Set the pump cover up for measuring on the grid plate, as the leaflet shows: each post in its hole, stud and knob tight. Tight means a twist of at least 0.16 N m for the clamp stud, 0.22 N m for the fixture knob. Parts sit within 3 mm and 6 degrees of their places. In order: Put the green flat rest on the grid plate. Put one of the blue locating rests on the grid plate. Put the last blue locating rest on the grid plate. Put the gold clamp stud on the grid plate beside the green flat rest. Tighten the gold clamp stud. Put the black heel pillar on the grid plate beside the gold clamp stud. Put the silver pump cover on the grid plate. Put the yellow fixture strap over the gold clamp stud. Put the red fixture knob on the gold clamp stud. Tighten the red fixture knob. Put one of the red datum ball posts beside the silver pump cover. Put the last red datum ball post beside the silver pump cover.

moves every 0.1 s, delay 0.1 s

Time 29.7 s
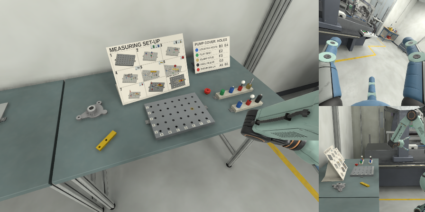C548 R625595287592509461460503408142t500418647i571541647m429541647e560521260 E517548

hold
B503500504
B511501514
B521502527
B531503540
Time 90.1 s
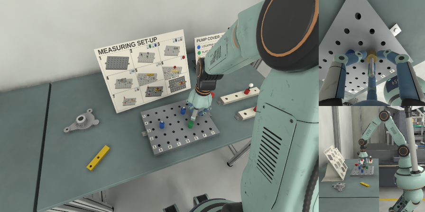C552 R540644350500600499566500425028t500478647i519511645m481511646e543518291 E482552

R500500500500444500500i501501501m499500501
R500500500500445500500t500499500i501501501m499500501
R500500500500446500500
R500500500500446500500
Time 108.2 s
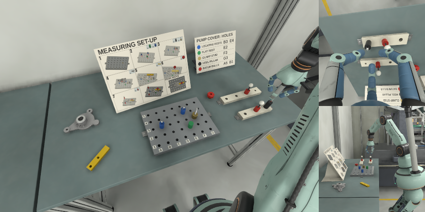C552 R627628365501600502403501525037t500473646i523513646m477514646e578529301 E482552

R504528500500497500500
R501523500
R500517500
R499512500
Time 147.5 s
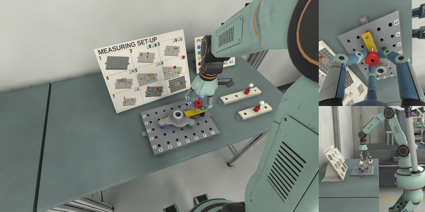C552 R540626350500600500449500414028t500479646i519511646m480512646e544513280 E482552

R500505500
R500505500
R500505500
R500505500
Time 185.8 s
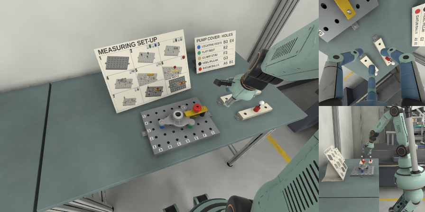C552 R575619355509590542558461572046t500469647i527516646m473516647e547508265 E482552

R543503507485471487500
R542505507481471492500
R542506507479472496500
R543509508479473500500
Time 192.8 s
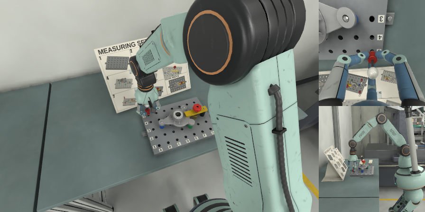C552 R486642353500600500402500519017t500485646i515509646m486508647e523525296 E482552

R500505501
R500505500
R500505500t500509496
R500505500t500508496
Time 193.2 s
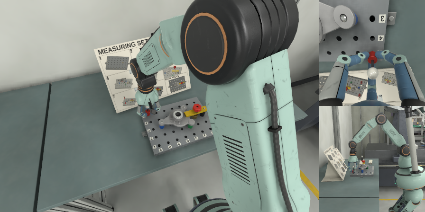C552 R486644353500600500402500519017t500485646i515509646m486508647e522526297 E482552

R500506500
R500506500
hold
hold
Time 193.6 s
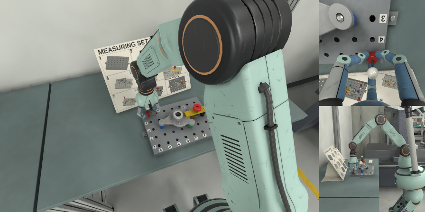C552 R486646353500600500402500519017t500485646i516508646m486508647e522527298 E482552

hold
Rt500505498i493497497m507497497
Rt500501500i499500500m501500500
Rt500498500i502501500m498501500
Rt500496500i503502500m497502500
Rt500491500i507504500m491505500
Rt500491500i507505500m492505500
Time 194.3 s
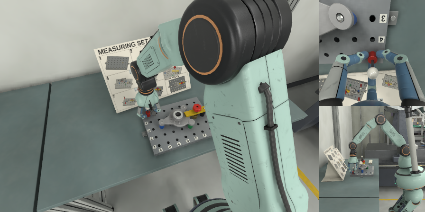C552 R486646353500600500402500519023t500481646i518510646m484509647e522527298 E482552

Rt500494500i504503500
Ri501501500m498501500
hold
hold
R500496500
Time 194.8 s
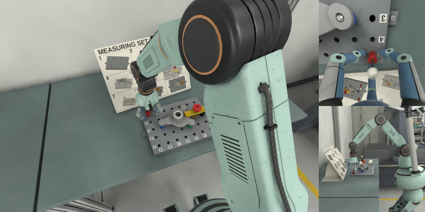C552 R486647353500600500402500519037t500474646i523513646m477513647e522527298 E482552

R500488500
R500478500
R500469500
R504462501500501500500
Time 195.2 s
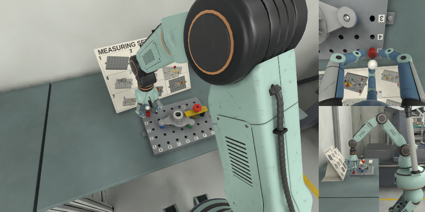C552 R486639353500600500402500519037t500474646i523513646m477513647e523525295 E482552

R512457503501502501500
R524458506504504502500
R538466509508506504500
R548474512512507505500
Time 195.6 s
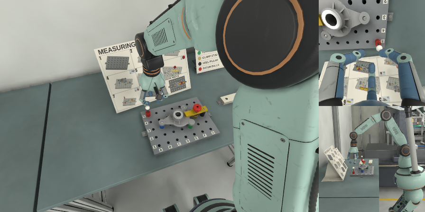C552 R496620356496600507403494524037t500474646i523513646m477513647e533516284 E482552

R553480513515507504500
R554485513517508504500
R555490513517509503500
R556492513517509501500
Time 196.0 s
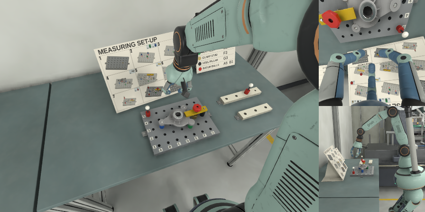C552 R517613362491595529407482531037t500474646i523513646m477513647e541510273 E482552

R556494514516510500500
R556496515512510499500
R556498516507511498500
R556499516503511498500
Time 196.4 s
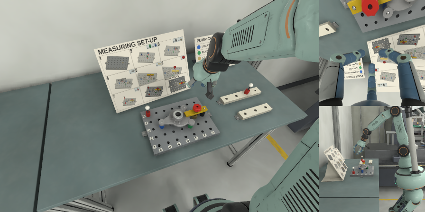C552 R541611369496588548412474540037t500474646i523513646m477513647e545508266 E482552

R557501516499510498500
R557503516494510498500
R557504517490511499500
R557506518486510500500
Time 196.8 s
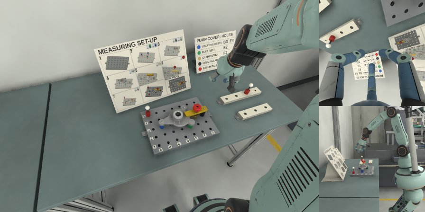C552 R566611376504590544419478554037t500474646i523513646m477513647e548510273 E482552

R556508518483509502500
R555510518483509503500
R555512517483509504500
R554516516484508504500
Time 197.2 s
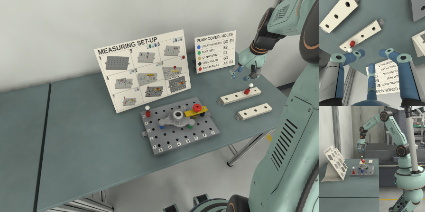C552 R590614383505598519428490569037t500474646i523513646m477513647e557519292 E482552

R551522516487507504500
R542529513491505503500
R529536508495504502500
R515538504498503501500
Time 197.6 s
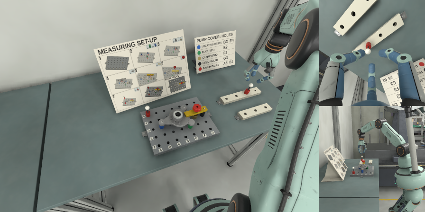C552 R611625388500600501435499576037t500474646i523513646m477513647e572536311 E482552

R505536502
R500532501
R499528500
R500521500
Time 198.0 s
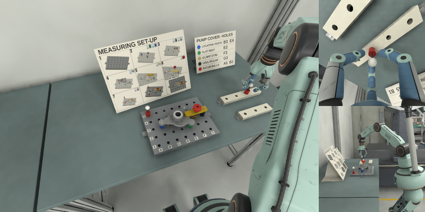C552 R613641389499600500437500577037t500474646i523513646m477513647e577545317 E482552

R500516500
R499510500
hold
hold
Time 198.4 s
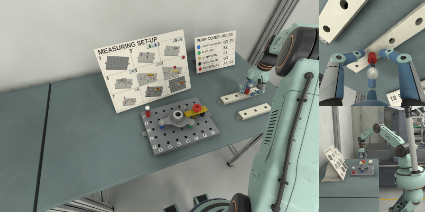C552 R613647389499600500437500577037t500474646i523513646m477513647e577547319 E482552

hold
Rt500504500i496498500m505497499
hold
Rt500504500i496498500m505497500
Rt500504500i496497500m504498500
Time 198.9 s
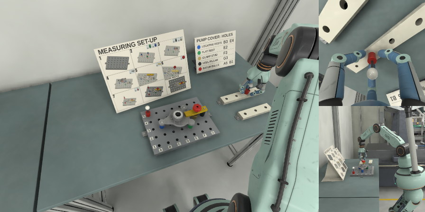C552 R613647389500600500437500577031t500477646i521512646m480511646e577547319 E482552

Rt500504500i496497500m504498500
Rt500504500i496497500m504498500
Rt500504500i496498500m504498500
Rt500504500i496498500m499500500
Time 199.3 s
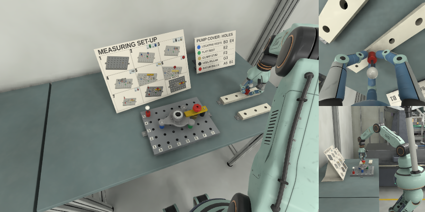C552 R613647389500600500437500577021t500481646i516509647m484509647e577547319 E482552

Rt500504501i499500500
Rt500503499i494497497m507496497
Rt500506496i489494494m514492493
Rt500507495i488492493m515492493
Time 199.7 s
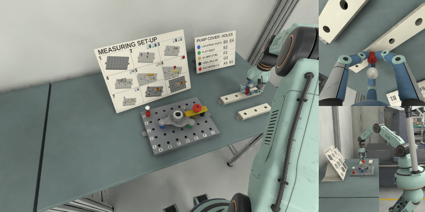C552 R613647389500600500437500577018t500484647i514509647m484509647e577547319 E482552

R500496500i489494494m513493494
R501488500
R499479499
R496470497501498499500
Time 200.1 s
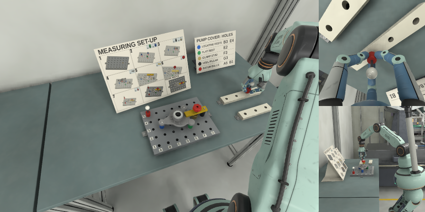C552 R613643389500600500437500577017t500484646i514507646m485508646e577547318 E482552

R489465492503496498500t500509496i487494494m514493493
R479461485506494497500t500508497i489495495m512493494
R469463479510493496500t500508496i488495494m513493493
R462468474513492494500
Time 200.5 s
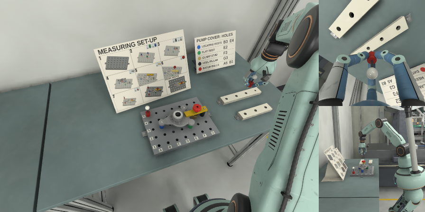C552 R606628384503600508431496573017t500484646i514507646m485508647e571534310 E482552

R457473470514491494500
R455479468515490494500t500510496i487494493m514492493
R454484467515489494500t500511495i485493492m516491491
R453488466514489495500i484492491
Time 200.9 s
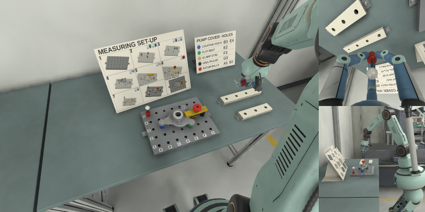C552 R588617372510594532421488560016t500484646i514508646m485508646e556515286 E482552

R453491467512489496500
R453494467509489498500
R453497468505489499500
R452498468501488500500
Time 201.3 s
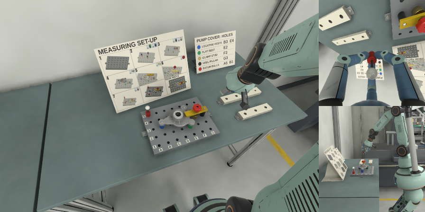C552 R567613358508587549411484543016t500484646i514507646m485508646e546507262 E482552

R452500469496488501500
R451503469492488502500
R452505470488488502500
R451507470484488502500
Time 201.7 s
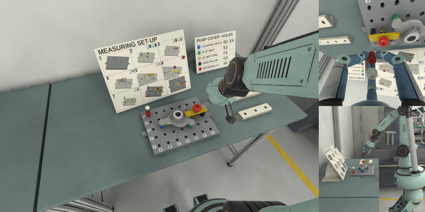C552 R546614343499590545405485528016t500484646i514507646m485508646e545506246 E482552

R451511471482489501500
R452514472481489499500
R455518473482490498500
R459522475484491497500
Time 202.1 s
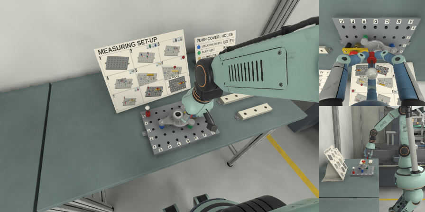C552 R523620328496598518401493513016t500484646i514507646m485508646e548506251 E482552

R465525478486492497500
R472527483489494498500
R479528488493495498500
R487527492496496499500
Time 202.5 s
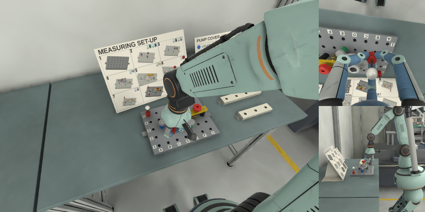C552 R511630320499600503400499505016t500484646i514507646m485508646e544508262 E482552

R493524496497498500500
R497520499499499500500
R499514500t500510495i487495493m514492492
R500506500t500511494i485494492m516491491
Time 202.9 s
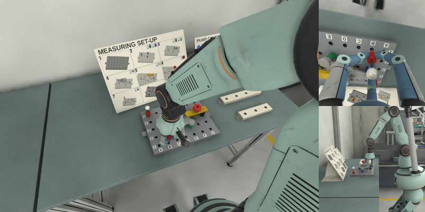C552 R508640318500600500400500502016t500484646i514507646m485508646e538510271 E482552

R501501500t500508496i489496495m512493494
hold
hold
R500501500
R500503499500500501500
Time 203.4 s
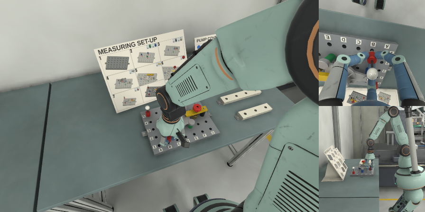C552 R509641318500600500400500502017t500484646i514508646m485508647e538511272 E482552

R500505499
R500505500501500501500
R500505500
R500505500
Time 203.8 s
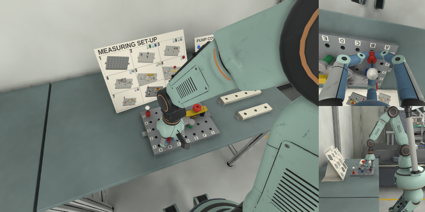C552 R508643318499600501400499502017t500484646i514508646m485508647e537511273 E482552

R500505500
R500505500
R500505500
R500506500
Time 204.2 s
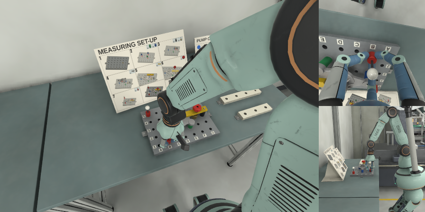C552 R509645318499600501400499502017t500484646i514508646m485508647e536512275 E482552

R500505500
hold
Rt500509496i488494494m514492493
Rt500510495i486493493m515492492
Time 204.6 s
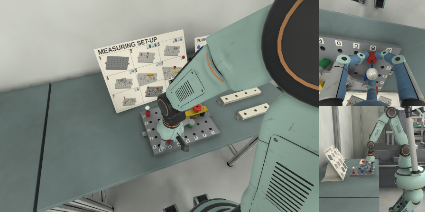C552 R509646318498600501400498502016t500484646i514508646m485508647e536512276 E482552

Rt500512494i485492491m517491490
R500500500i485493492
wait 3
Rt500508496i490495495m511494494
R500501500t500502499i498499499m503498499
Rt500498500i501501500m499501500
Rt500496500i503502500m497502500
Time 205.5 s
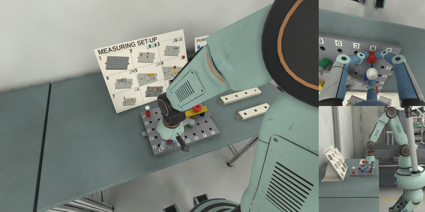C552 R509646318498600501400498502018t500483646i515508646m485509647e536512276 E482552

Rt500493500i506504500m494504500
Rt500480501i518511500m482510500
Rm484509500
Rt500488500i512507500
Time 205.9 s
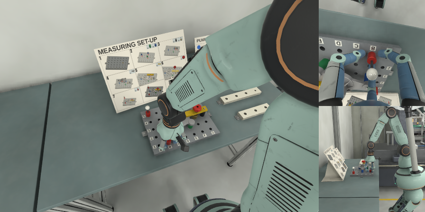C552 R509647318499600501400498502043t500470647i525514646m474515647e536512276 E482552

Rt500496500m496503500
Rm499501500
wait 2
R500497500
R500489500
